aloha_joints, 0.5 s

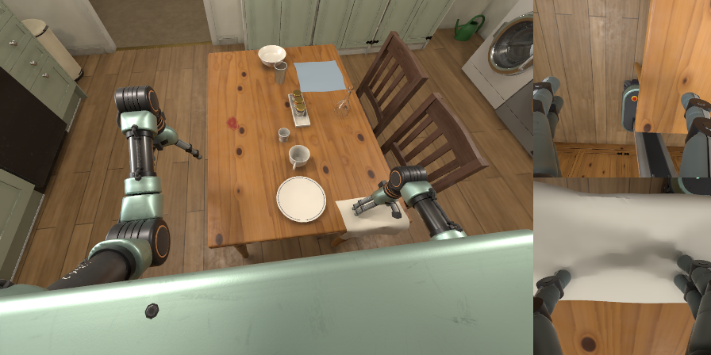R joints -9 33 86 33 -77 -97, 361 -440 766, 0 0 -100, -9 100 0, 115, tips 0 -66 145, 12 66 146, -12 66 146. L joints 27 0 86 0 -113 90, 543 238 950, 0 0 -100, 0 -100 0, 126, tips 0 75 145, 12 -74 147, -12 -74 147. Torso joints 813. Camera 115 -8 1555, 47 -6 -88, -12 -99 0
[0.466, 0.000, 1.508, -0.001, -1.973, 1.570, 1.00, 0.000, 0.075, 0.145, 0.012, -0.074, 0.147, -0.012, -0.074, 0.147, -0.157, 0.575, 1.504, 0.582, -1.353, -1.696, 0.91, 0.000, -0.066, 0.145, 0.012, 0.066, 0.146, -0.012, 0.066, 0.146, 0.813]

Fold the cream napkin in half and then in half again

[0.469, -0.002, 1.503, -0.003, -1.973, 1.570, 1.00, 0.000, 0.075, 0.145, 0.012, -0.074, 0.147, -0.012, -0.074, 0.147, 0.023, 0.500, 1.334, 0.520, -1.383, -1.776, 0.89, 0.000, -0.063, 0.146, 0.012, 0.065, 0.147, -0.012, 0.066, 0.147, 0.812]
